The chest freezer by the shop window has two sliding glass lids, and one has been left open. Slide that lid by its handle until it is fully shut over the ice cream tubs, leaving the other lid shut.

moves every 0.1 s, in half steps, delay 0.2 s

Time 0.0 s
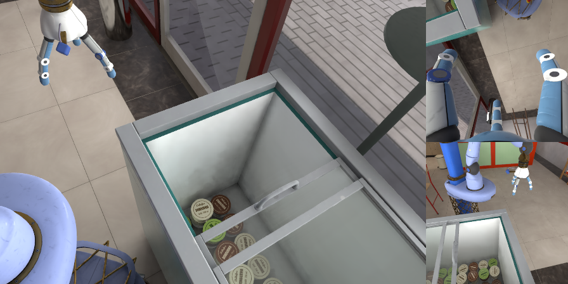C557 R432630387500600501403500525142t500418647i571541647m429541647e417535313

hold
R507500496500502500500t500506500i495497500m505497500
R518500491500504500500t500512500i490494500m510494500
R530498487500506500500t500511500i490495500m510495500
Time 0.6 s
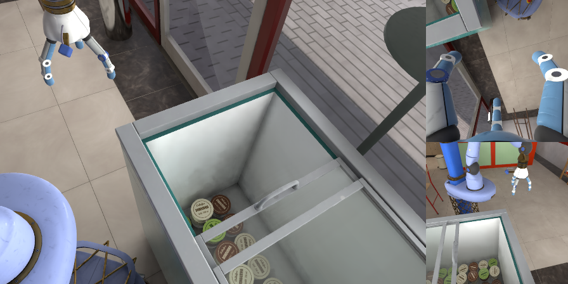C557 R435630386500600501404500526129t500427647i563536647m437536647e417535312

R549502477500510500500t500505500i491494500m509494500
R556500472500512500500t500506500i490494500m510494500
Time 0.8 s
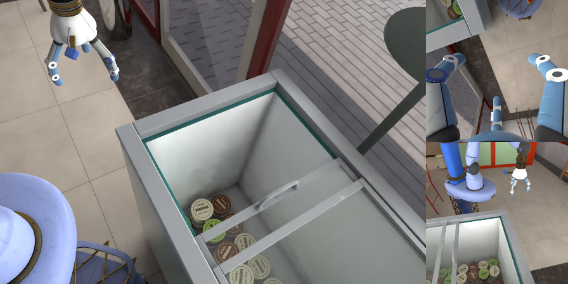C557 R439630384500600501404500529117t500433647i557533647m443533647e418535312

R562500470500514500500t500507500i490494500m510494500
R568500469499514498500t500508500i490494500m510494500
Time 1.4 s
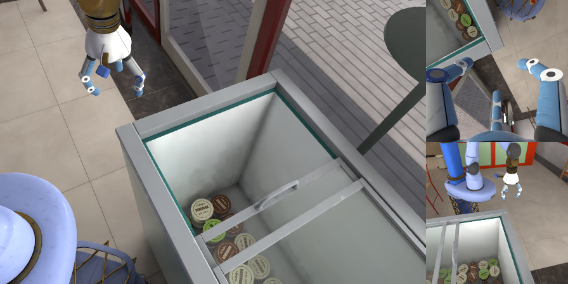C557 R459630375500600501409500542085t500446647i542524647m458524647e421534309

R589500460499518498500t500505499i489494498m511494498
R589502457500518500500t500502500i499499500m501499500
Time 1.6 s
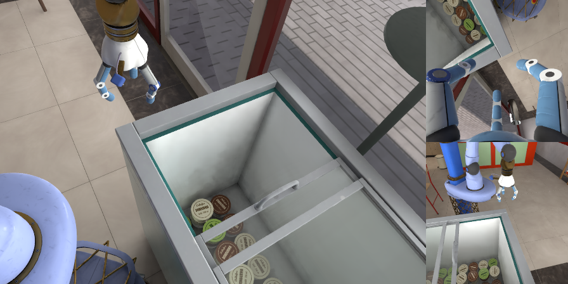C557 R467630370500600501413499548079t500451647i540523647m460523647e423535308

R593502455500520500500t500506499i494496499m506496499
R594502457499520498500t500502500i504502500m496502500
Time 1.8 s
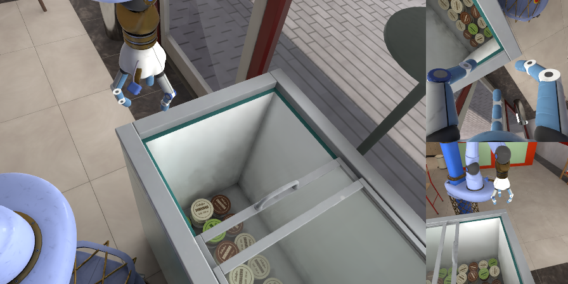C557 R479630364500600501417499555069t500453646i535520646m465521646e427535309

R594502457499520498500i503502500m497502500
R594502457501520497500
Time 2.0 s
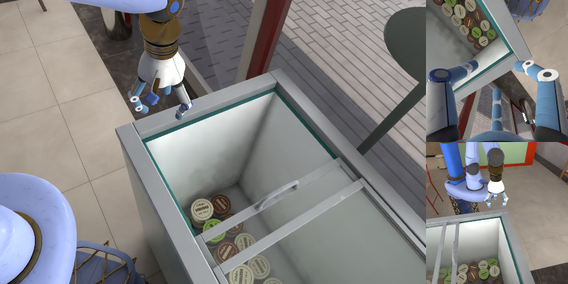C557 R489630360499600501421499561067t500456646i535520646m465520646e431537310

R591502456501518497500
R589500457499518498500
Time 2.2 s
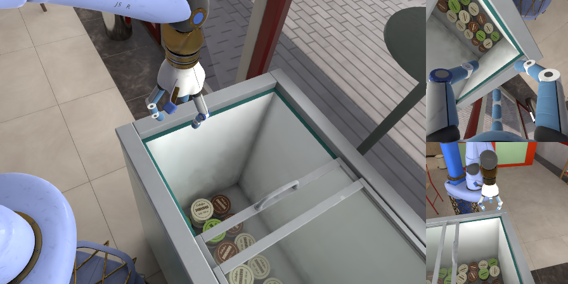C557 R496631356500600500425499566072t500455646i538522646m462522646e433537311

R587500461499518498500
R583500462500518500500
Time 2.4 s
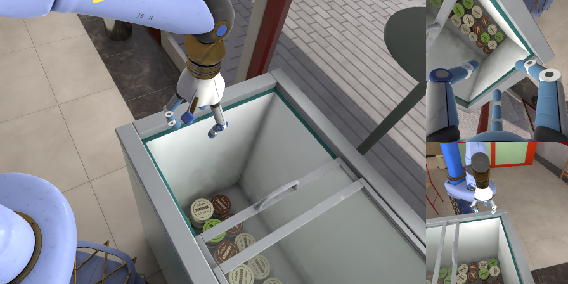C557 R506631351500600501429500570073t500455646i539522646m461522646e438539312

R580500461502516499500
R575500464501516497500
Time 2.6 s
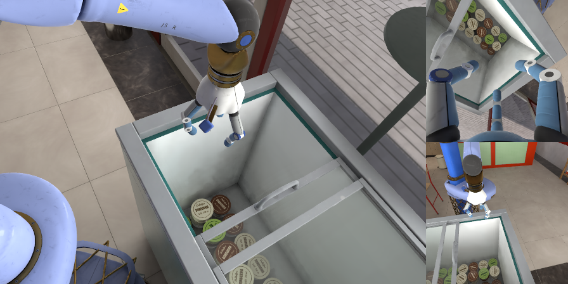C557 R515631347500600500434500575073t500455646i539522646m461522646e443542314

R570500468501514497500
R562500470499514498500
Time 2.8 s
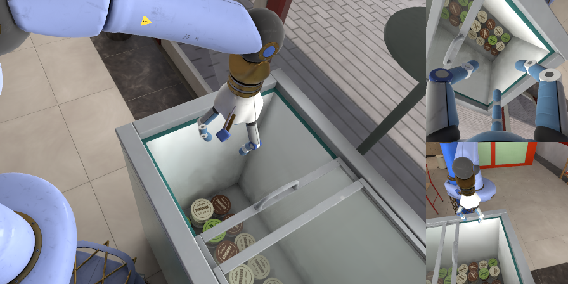C557 R525631342500600501439500580073t500455646i539522646m461522646e451546314

R559502473499512498500
R552502477500510500500
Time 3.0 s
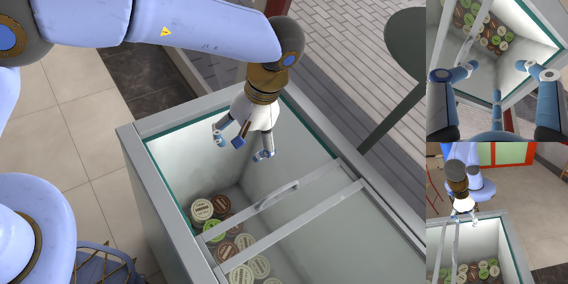C557 R530631339500600501442500582073t500455646i539522646m461522646e453547314

R546500479502510499500
R538500482502508499500
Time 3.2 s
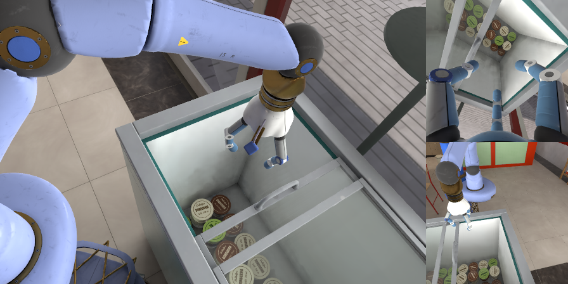C557 R536631336500600500446500584073t500455646i539522646m461522646e457550315

R530500484499506498500
R522500490499504498500
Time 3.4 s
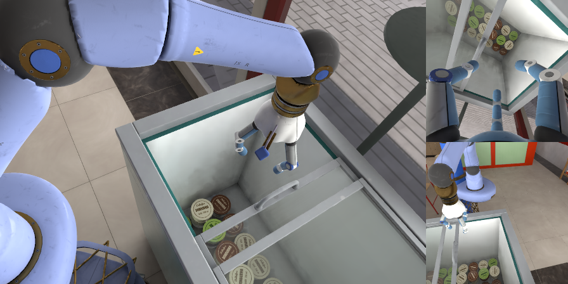C557 R540631334500600501449500586073t500455646i539522646m461522646e461553314

R509500496
hold
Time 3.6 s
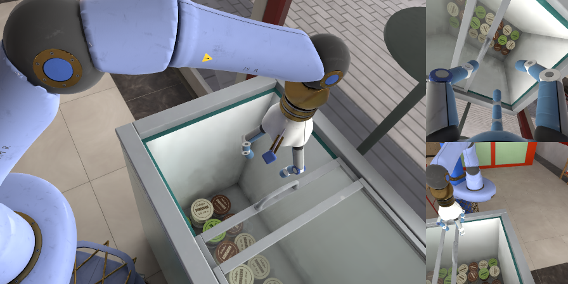C557 R543631332500600500451500587073t500455646i539522646m461522646e464555314

hold
R503500501
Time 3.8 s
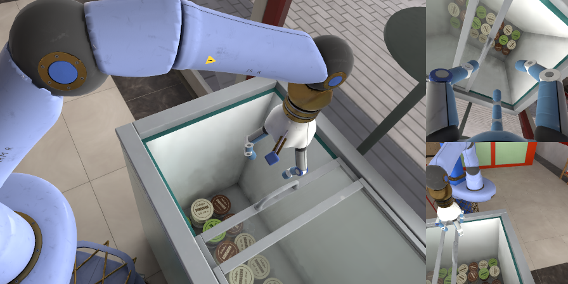C557 R544631332500600500451500587073t500455646i539522646m461522646e465556314

R509506499
R517512496
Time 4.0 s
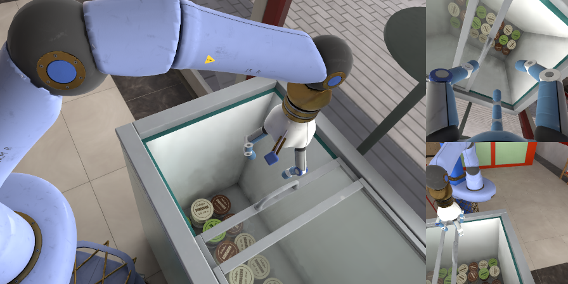C557 R544631332501600500451500587073t500455646i539522646m461522646e465556314

R524524493
R528534491500498500500
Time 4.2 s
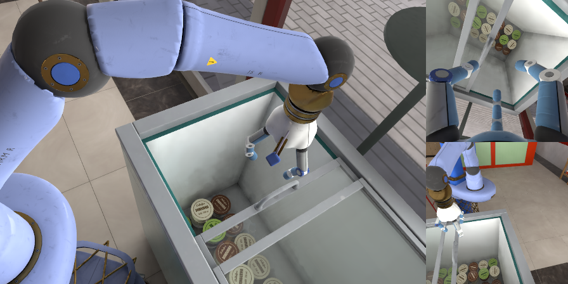C557 R545632332501600500451500587073t500455646i539522646m461522646e465556314

R529542493
R530548494
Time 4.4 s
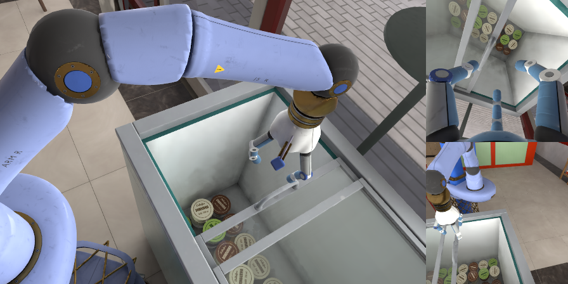C557 R548635331500600500451500587073t500455646i539522646m461522646e468559314

R529552493
R524552493502498499500
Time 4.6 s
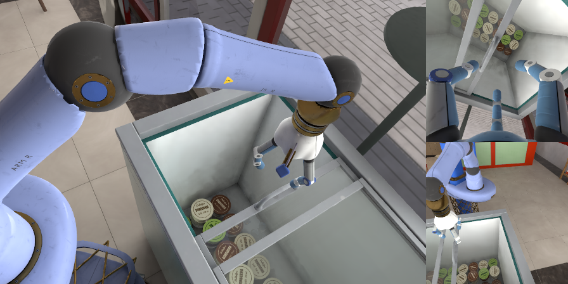C557 R551639330500600500450500587073t500455646i539522646m461522646e471562314

R520546494e519530507
R517540496
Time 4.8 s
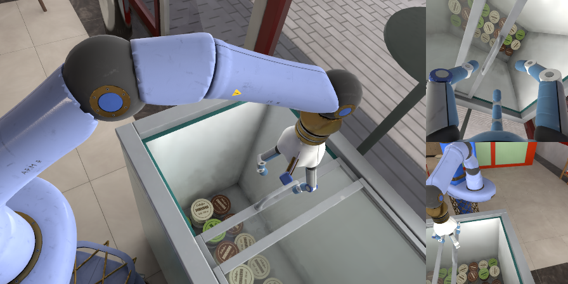C557 R554645330500600500450500587073t500455646i539522646m461522646e474566314

R513530498
R508518497
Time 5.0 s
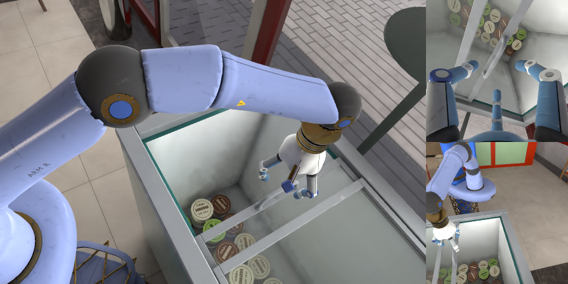C557 R556650329500600501449500586073t500455646i539522646m461522646e476569314

hold
R500502500
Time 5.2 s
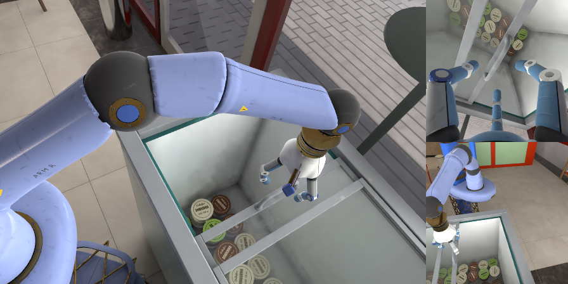C557 R557653329500600501449500586073t500455646i539522646m461522646e478572315

hold
hold
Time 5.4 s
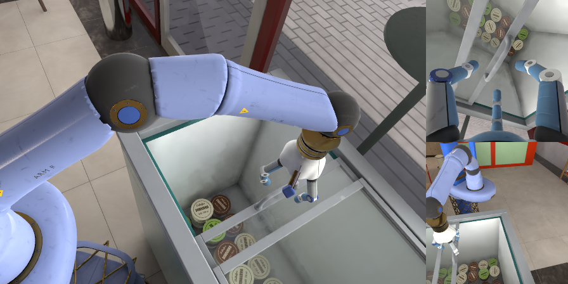C557 R557653329501600501449500586073t500455646i539522646m461522646e478572315

R498506501
R498514501
R500520500
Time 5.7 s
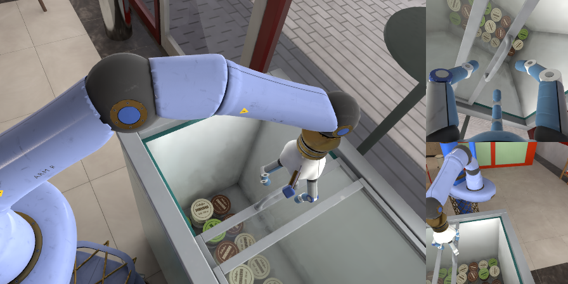C557 R557653329501600501449500586073t500455646i539522646m461522646e478572315

R500524500
R500526500
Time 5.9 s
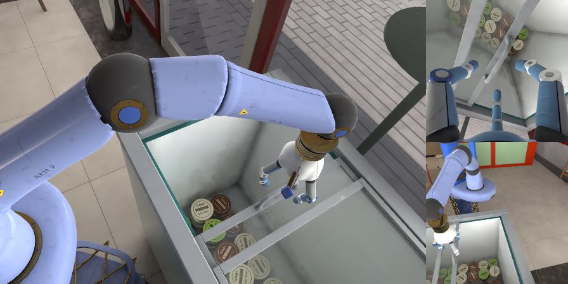C557 R557655329501600501449500586073t500455646i539522646m461522646e478572315

R500526500
R500522500
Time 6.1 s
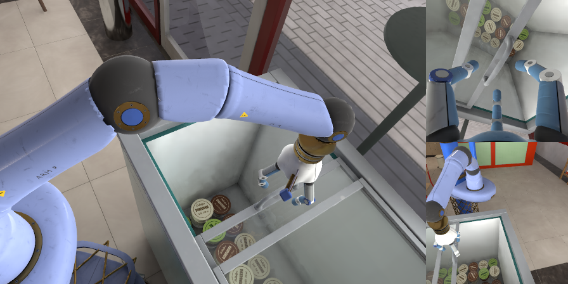C557 R557658329500600501449500586073t500455646i539522646m461522646e479573315

R500516500
R500508500
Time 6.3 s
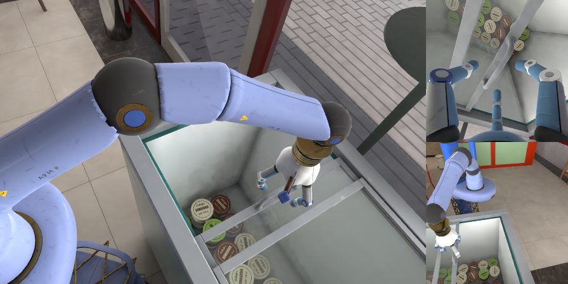C557 R557660329500600501449500586073t500455646i539522646m461522646e479574315

hold
hold
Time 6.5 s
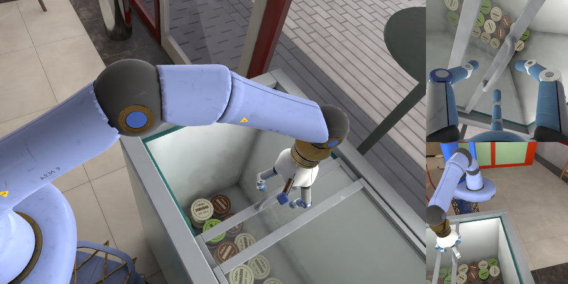C557 R557662329501600501449500586073t500455646i539522646m461522646e480575316

Rt500502500i498499500m502499500
Rt500505500i496498500m504498500
hold
Rt500505500i496498500m504498500
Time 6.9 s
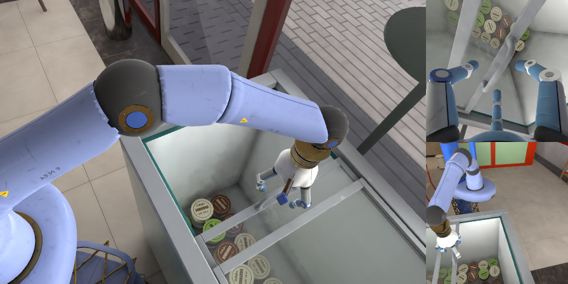C557 R557662329501600501449500586073t500456646i538522646m462522646e480575316

Rt500504500i496498500m504498500
Rt500504500i496498500m504498500
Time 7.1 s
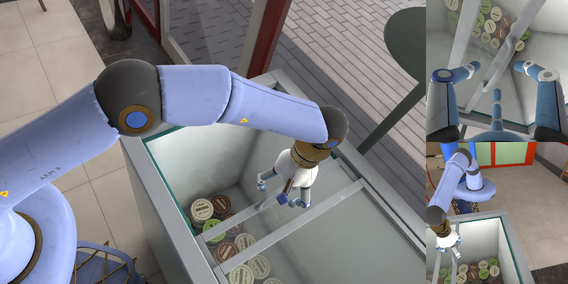C557 R557662329501600501449500586066t500459646i536521646m464521646e480575316

Rt500504500i496498500m504498500
Rt500504500i496497500m504497500
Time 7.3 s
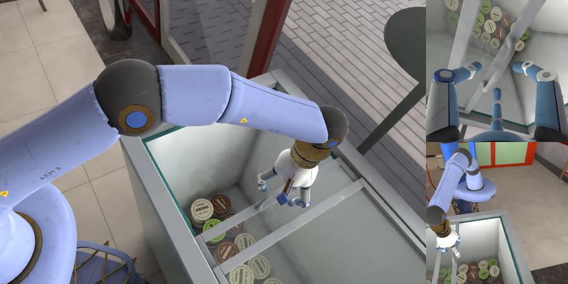C557 R557662329501600501449500586062t500462646i534520646m466520646e480575316

Rt500504500i496497500m504497500
Rt500504500i496498500m504498500
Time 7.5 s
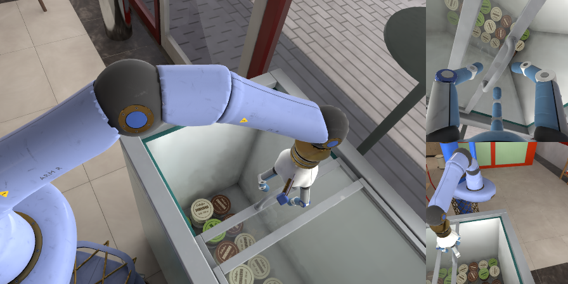C557 R557662329501600501449500586056t500464646i532519646m468519646e480575316

Rt500504500i496498500m504498500
Rt500504500i496498500m504498500
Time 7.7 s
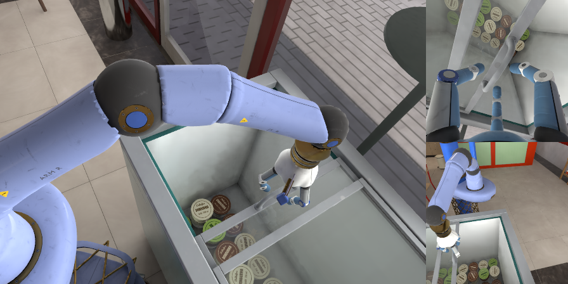C557 R557662329501600501449500586051t500467646i529517646m471517646e480575316

Rt500504500i496498500m504498500
Rt500504500i496498500m504498500
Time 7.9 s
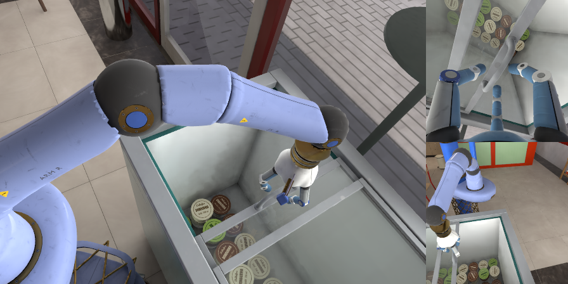C557 R557662329501600501449500586046t500469646i527516646m473516646e480575316

Rt500504500i496498500m504498500
Rt500504500i496498500m504498500
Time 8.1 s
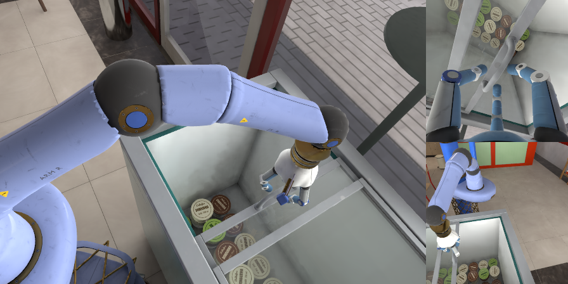C557 R557662329501600501449500586040t500472646i524514646m476514646e480575316

Rt500504500i496498500m504498500
Rt500504500i496497500m504497500
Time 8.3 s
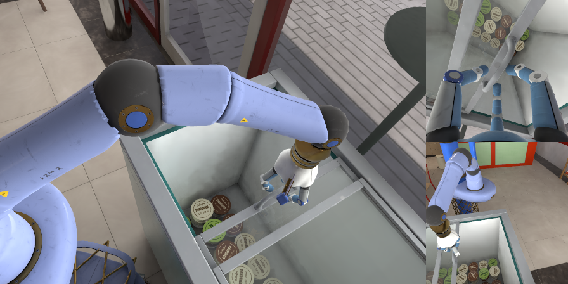C557 R557662329501600501449500586035t500475646i522513646m478513646e480575316

Rt500504500i496497500m504497500
Rt500504500i496497500m504497500
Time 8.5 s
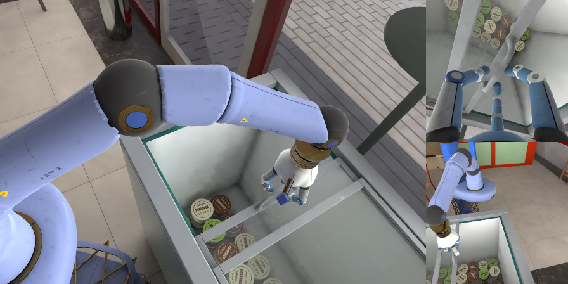C557 R557662329501600501449500586030t500477646i520512646m480512646e480575316

Rt500504500i496498500m504498500
Rt500504500i496497500m504497500
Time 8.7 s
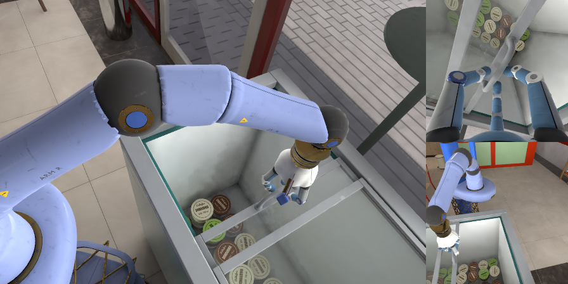C557 R557662329501600501449500586025t500480646i518510646m482510646e480575316

Rt500504500i496497500m504497500
Rt500504501i495497500m505497500
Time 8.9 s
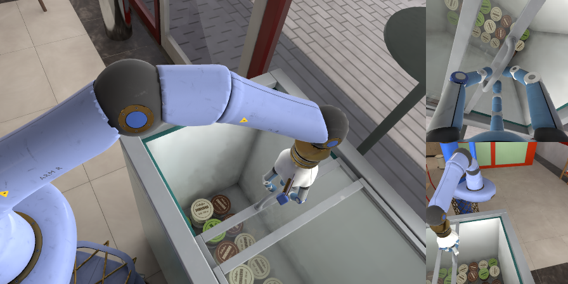C557 R557662329501600501449500586020t500482646i516509647m484509647e480575316

Rt500499500i495497499m505497499
Ri494496499m506496499
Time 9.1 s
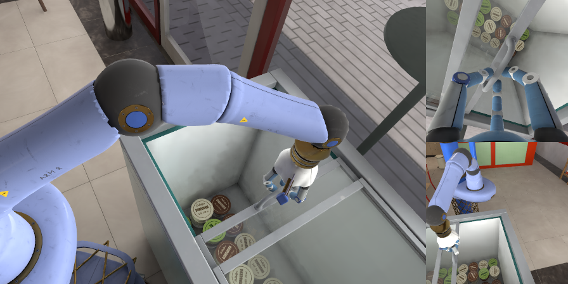C557 R557662329501600501449500586016t500484646i514509647m486509647e480575316

Ri494495499m506496499
Ri494495499m506496499
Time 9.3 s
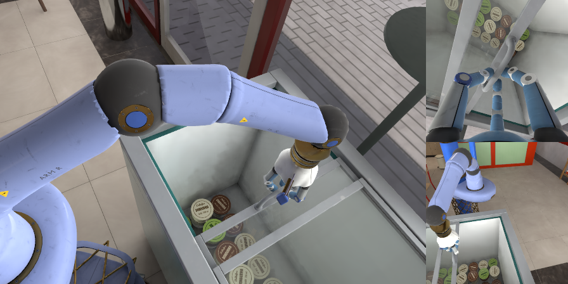C557 R557662329501600501449500586013t500484647i512508648m488508648e480575316

Ri493495499m506495499
Rt500505498i491494495m508494495
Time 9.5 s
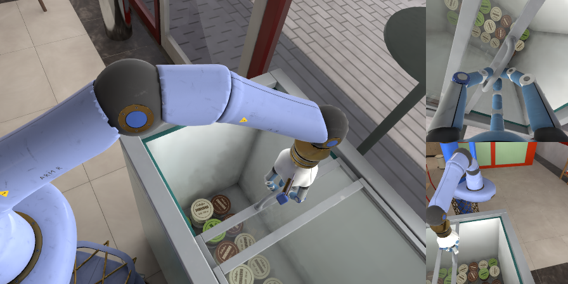C557 R557662329501600501449500586012t500483646i510507648m490507648e480575316

R497500502t500515493i480487486m519488486
R494500509t500523488i472482476m528482476
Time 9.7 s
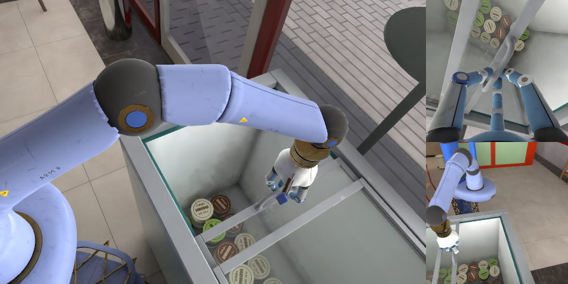C557 R557662329501600501449500586008t500483646i508506649m492506648e480575316

R490496514t500524486i471482474m528482475
R486494519
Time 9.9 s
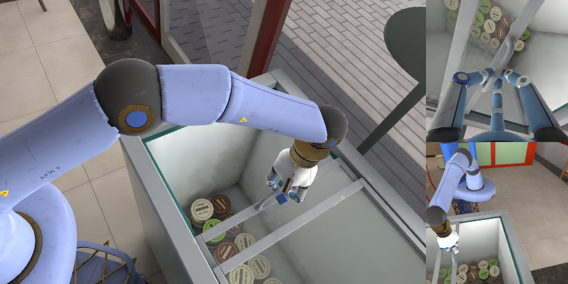C557 R557662329501600501449500586004t500485646i506505647m494505647e479575316

R484494523
R483494526
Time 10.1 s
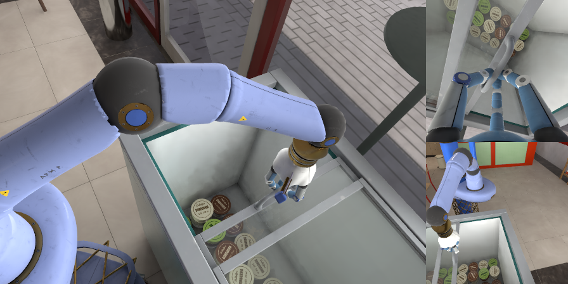C557 R556663330501600501449500586001t500486646i505503646m495503646e479574316

R481494529
R479494533
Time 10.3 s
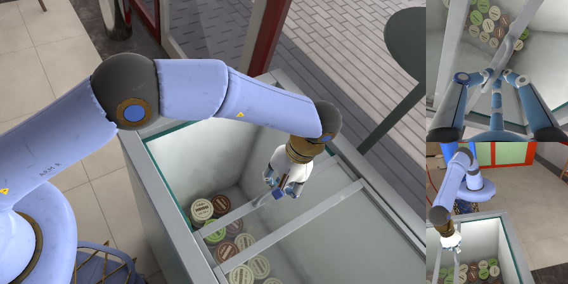C557 R555663333501600501449500586001t500486646i505503646m495503646e478573318

R477494537
R475494538
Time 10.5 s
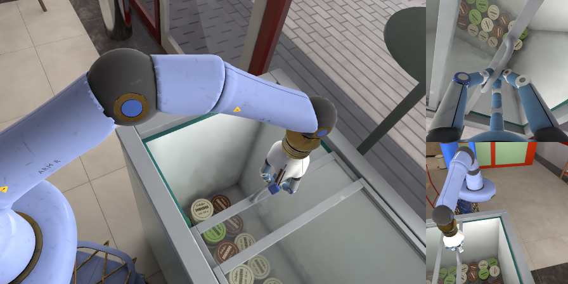C557 R553663335501600500449500586001t500486646i505503646m495503646e477573319

R473494539
R473494542
